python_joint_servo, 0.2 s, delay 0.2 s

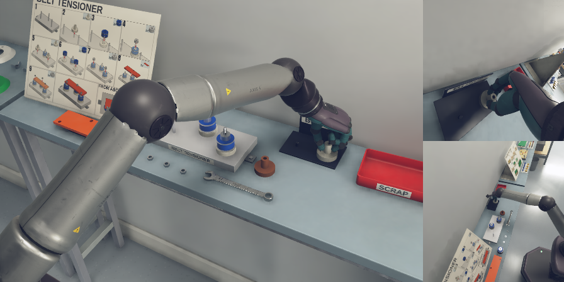R joints 22 55 7 50 -37 48 53, 733 -282 917, 0 0 -100, 59 -81 0, 11, tips 15 33 125, 24 58 126, 7 60 125, -10 40 66, -21 39 60. Torso joints 606. Base. Camera -100 -523 1641, 64 43 -64, 52 -85 -6
arm.servo_j([0.379, 0.968, 0.130, 0.881, -0.637, 0.837, 0.933])
arm.gripper.move(0.011)
arm.move_thumb(0.015, 0.033, 0.125)
arm.move_index(0.024, 0.058, 0.126)
arm.move_middle(0.007, 0.060, 0.125)
arm.move_ring(-0.010, 0.040, 0.066)
arm.move_little(-0.021, 0.039, 0.060)
torso.move(0.606)
base.move(0.000, 0.000, 0.000)

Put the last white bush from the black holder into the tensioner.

arm.servo_j([0.380, 0.964, 0.132, 0.876, -0.635, 0.844, 0.927])
arm.gripper.move(0.000)
arm.move_thumb(0.016, 0.044, 0.122)
arm.move_index(0.023, 0.055, 0.124)
arm.move_middle(0.006, 0.054, 0.123)
arm.move_ring(-0.010, 0.040, 0.061)
arm.move_little(-0.020, 0.040, 0.054)
